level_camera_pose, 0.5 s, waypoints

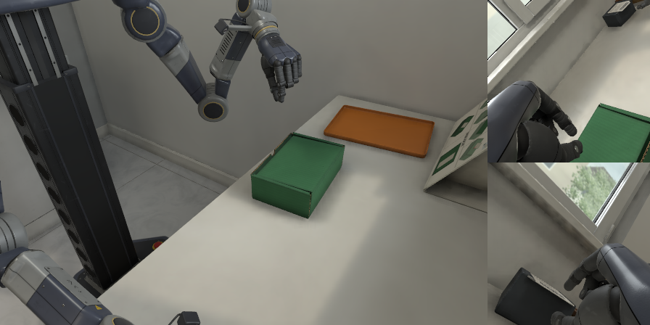R -33 485 81, 59 50 -63, 34 -87 -36, 17, tips 15 24 124, 15 69 126, 6 44 74, -10 40 66, -22 39 60. L 70 334 748, 10 97 -24, -39 26 89, 0, tips 15 -36 125, 16 -57 125, 7 -43 74, -10 -40 66, -21 -39 60. Base. Camera 565, -2 57 82, 100 4 0
R492621270559550437534413464017t500500500i500500500m500500500r500500500l500500500 L517584437510597476461526589000t500500500i500500500m500500500r500500500l500500500 B500500500

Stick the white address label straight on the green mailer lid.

R494622267559550437534414463017 L517583437510597476461526589001m500500499
